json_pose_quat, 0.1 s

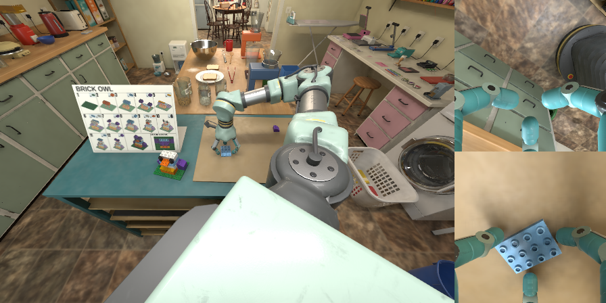R 353 -441 888, 0 0 -100, -34 -94 0, 64, tips 0 -40 146, 34 20 146, -34 20 146. L 360 425 1093, -1 0 -100, 21 -98 0, 27, tips 0 22 133, 18 -11 133, -18 -10 133. Base. Head -54 50. Camera 69 -62 1433, 38 -52 -77, -81 -59 0
{"right": {"position": [0.353, -0.441, 0.888], "rotation": [0.002, -0.985, 0.170, -0.001], "gripper": 0.064, "thumb": [0.000, -0.040, 0.146], "index": [0.034, 0.020, 0.146], "middle": [-0.034, 0.020, 0.146]}, "left": {"position": [0.360, 0.425, 1.093], "rotation": [0.001, -0.994, -0.106, 0.003], "gripper": 0.027, "thumb": [0.000, 0.022, 0.133], "index": [0.018, -0.011, 0.133], "middle": [-0.018, -0.010, 0.133]}, "base": [0.000, 0.000, 0.000], "head": [-0.941, 0.873]}

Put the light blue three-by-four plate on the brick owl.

{"right": {"position": [0.353, -0.441, 0.887], "gripper": 0.066, "thumb": [0.000, -0.041, 0.146], "index": [0.036, 0.021, 0.146], "middle": [-0.036, 0.020, 0.146]}, "left": {"index": [0.018, -0.010, 0.133], "middle": [-0.018, -0.011, 0.132]}}
